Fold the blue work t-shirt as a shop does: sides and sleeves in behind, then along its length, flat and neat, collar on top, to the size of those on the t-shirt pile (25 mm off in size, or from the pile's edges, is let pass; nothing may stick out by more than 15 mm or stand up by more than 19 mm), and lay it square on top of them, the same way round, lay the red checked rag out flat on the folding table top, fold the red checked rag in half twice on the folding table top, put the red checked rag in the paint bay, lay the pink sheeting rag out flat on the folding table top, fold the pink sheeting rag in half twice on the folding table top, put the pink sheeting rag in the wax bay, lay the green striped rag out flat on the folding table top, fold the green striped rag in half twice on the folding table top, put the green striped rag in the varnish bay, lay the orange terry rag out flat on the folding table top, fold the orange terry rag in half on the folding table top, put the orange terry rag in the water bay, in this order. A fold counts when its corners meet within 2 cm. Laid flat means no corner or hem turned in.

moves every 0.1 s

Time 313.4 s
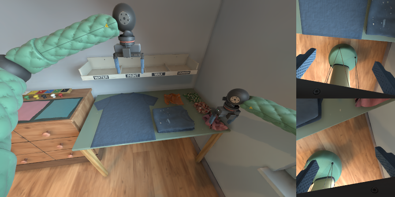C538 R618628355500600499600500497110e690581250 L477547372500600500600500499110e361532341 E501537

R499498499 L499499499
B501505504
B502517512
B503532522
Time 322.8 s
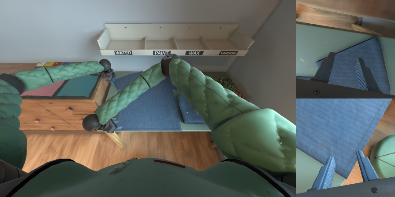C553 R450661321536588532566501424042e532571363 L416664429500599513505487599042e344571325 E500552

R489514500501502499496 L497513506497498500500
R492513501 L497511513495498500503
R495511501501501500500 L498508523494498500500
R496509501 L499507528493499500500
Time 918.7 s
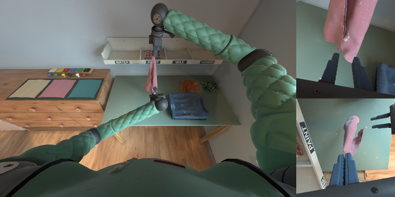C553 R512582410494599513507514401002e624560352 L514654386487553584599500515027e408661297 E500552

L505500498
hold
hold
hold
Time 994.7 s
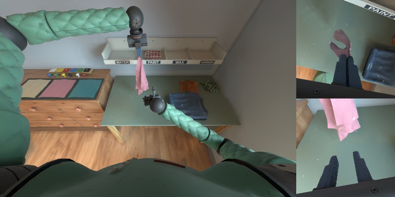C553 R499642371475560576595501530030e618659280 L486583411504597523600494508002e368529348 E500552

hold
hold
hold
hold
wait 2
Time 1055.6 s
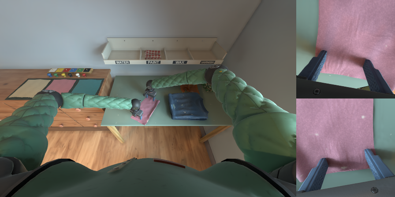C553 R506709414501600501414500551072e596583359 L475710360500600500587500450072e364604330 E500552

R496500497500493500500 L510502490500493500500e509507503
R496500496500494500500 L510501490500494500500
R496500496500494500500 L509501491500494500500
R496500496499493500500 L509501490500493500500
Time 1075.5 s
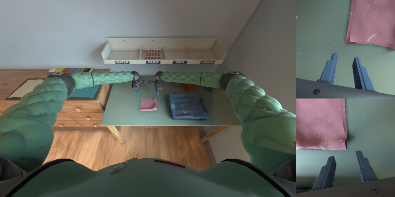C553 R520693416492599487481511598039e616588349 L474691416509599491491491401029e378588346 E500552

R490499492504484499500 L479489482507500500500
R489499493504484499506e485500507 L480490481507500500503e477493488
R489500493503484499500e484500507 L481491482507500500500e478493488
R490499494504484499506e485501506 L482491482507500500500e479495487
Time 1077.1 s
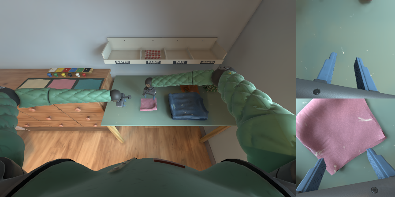C553 R504696406501600500407500537080e605585355 L446683379509593534491535407035e335581312 E500552

R492506494500484500500 L491498472508500500500
R493507494500483500503 L492498473508500500500
R495507496501483500500 L494498473507500500500
R497506497501485501500 L495498474507500500500e492503485
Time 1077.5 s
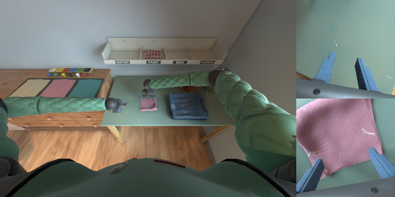C553 R501700404501600501401501512087e602586356 L442683368510589545491546411039e329583302 E500552

R498506498500489501500 L496498475507500500500
R500506499500494500500 L498499477507500500503
R501507499e490505501 L499500477506500500500
R501508498 L499500477506501500504
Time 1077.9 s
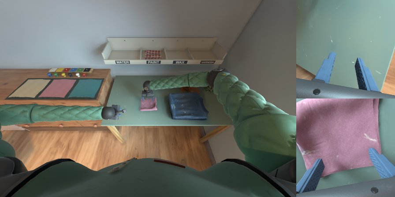C553 R500704404500600501400500501087e600587356 L440683358510584554491554417042e326585294 E500552

R501507499 L500500480506500501500
R501507499 L499501483506500501500
R500505499 L500501487505500500500
R500504499 L501501490503500500500
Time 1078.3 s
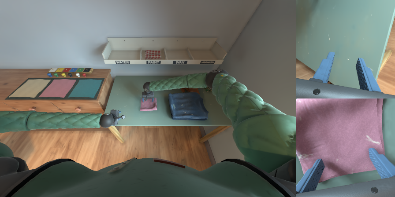C553 R500707404500600501400500501087e599589356 L440684351510579561491561421043e324588289 E500552

R501503499 L501500492502500500500
R501503499 L500499493502500500500
R501502499 L500499494
R501501499 L501499495501500500500
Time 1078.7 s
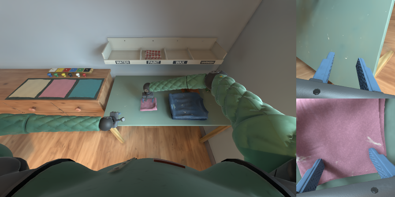C553 R500709404500600501400500501087e599591356 L440684348510577562491563423043e323589287 E500552

R501501499 L501500496501500500500
L501500498501500500500
R501501499 L501499499
hold
hold
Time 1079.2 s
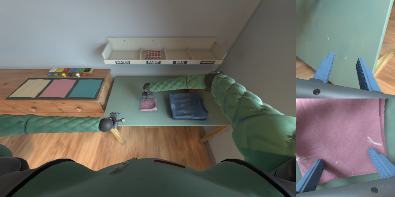C552 R500709404500600501400500501087e599591356 L440684348510577563491564424043e323590287 E500552

hold
hold
hold
L502498499
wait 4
R501501498500502500500
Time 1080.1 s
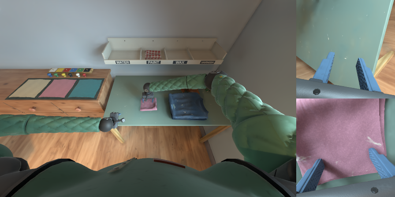C552 R500709404500600501400500502087e599591356 L440684348510577563491564424043e323590287 E500552

R502501496500504500500
R502501495500506500500
R502501493500508500500
R503501492500509500500
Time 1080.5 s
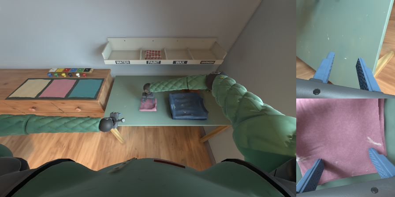C553 R501709403500600501401500511087e600591355 L440684348510577563491564424043e324590287 E500552

R503501493500509500500
R503501493499509500500
R503502492499509500500e496504500
R504502492500509500500
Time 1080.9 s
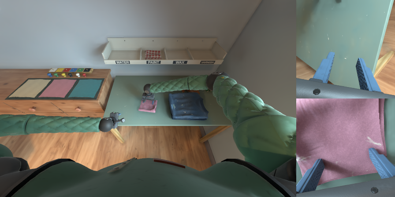C552 R501709400500600501403500524088e601592355 L440684348510577563491564424043e323590287 E500552

R504502492500509500500
R504502492500509500500
R503502492500509500500
R503502492499509500500
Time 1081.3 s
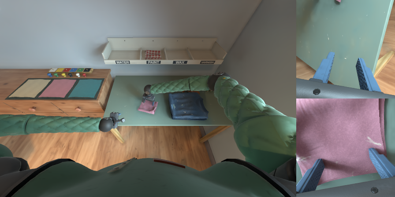C552 R502709398500600501407500537088e603592354 L440684348510577563491564424043e323590287 E500552

R503502492499509500500
R503502492500509500500
R503502492500509500500
R503501493499508500500
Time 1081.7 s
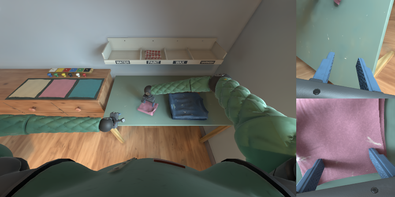C552 R502709396500600501413500549088e605594353 L440684348510577563491564424043e323590287 E500552

R503501494499506500500
hold
hold
hold
R502501497500503499500
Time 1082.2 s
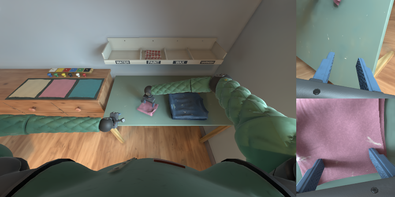C552 R502709395500600500415500552088e606594352 L440684348510577563491564424043e323590287 E500552

R502501495500506499500
R502501493500508500500
R503501491500510500500
R503501490500512500500
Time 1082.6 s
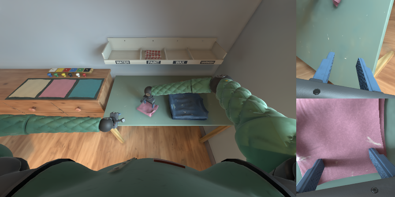C553 R503709393500600501421500561088e607595351 L440684348510577563491564424043e323590287 E500552

R503502489499512500500e499505498
R503502490499512500500
R504502491500512500500
R504502490500512500500
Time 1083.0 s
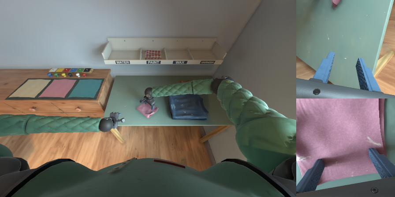C552 R503709390500600501433500575087e609596350 L440684348510577563491564424043e323590287 E500552

R504502490499512500500
R504501490499512500500
R504501490500513500500
R503501490500512499500
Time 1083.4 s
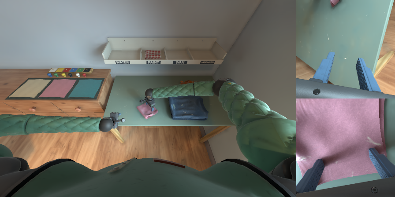C552 R504709386500600500448500585087e612598348 L440684348510577563491564424043e323590287 E500552

R503501490500512499500
R503501490500512500500
R504501490499512500500
R504501490499512500500e500505498
